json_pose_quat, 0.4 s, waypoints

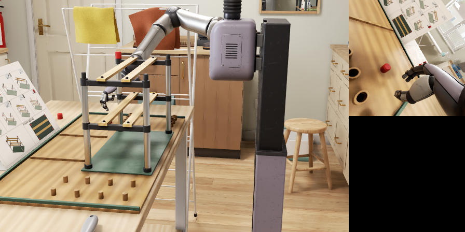R 526 -59 57, 0 0 -100, 94 34 0, 32, tips 13 17 105, 20 61 105, 5 62 105, -8 33 55. Base. Camera -18 1762 556, 15 -95 -27, -99 -16 0
{"arm": {"position": [0.526, -0.059, 0.057], "rotation": [0.001, 0.576, 0.817, -0.001], "gripper": 0.032, "thumb": [0.013, 0.017, 0.105], "index": [0.020, 0.061, 0.105], "middle": [0.005, 0.062, 0.105], "ring": [-0.008, 0.033, 0.055]}, "base": [0.000, 0.000, 0.000]}

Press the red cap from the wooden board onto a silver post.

{"arm": {"position": [0.524, -0.005, 0.064], "ring": [-0.008, 0.034, 0.055]}}
